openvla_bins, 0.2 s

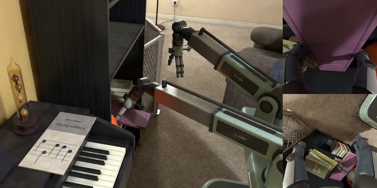R 187 -142 1606, -4 85 53, 31 52 -80, 126, tips 0 -75 146, 12 74 147, -12 74 147. L -110 100 1512, -48 59 64, -35 54 -77, 123, tips 0 77 144, 12 -66 147, -12 -61 147. Camera 954, 4 -85 -53

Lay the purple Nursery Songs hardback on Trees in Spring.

128 128 128 128 128 128 255 128 128 128 128 128 128 128 128 128 127 129 128 128 128 128 219 128 128 128 128 128 128 128 128 128
